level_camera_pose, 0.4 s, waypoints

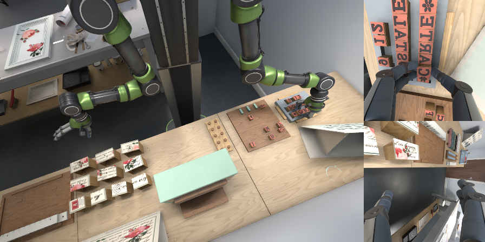R -624 716 306, -67 65 -36, -57 -76 -31, 126, tips 0 -75 146, 12 74 147, -12 74 147. L 621 896 484, -2 99 15, 30 15 -94, 23, tips 0 20 145, 12 -21 146, -12 -20 146. Base. Camera 1799, -9 89 45, 100 10 0
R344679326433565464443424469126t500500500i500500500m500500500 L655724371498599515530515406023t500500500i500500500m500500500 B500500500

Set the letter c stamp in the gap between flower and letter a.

R344679327433565464443424469126 L655724371498599514530514406008t500491497i500507498m500507498
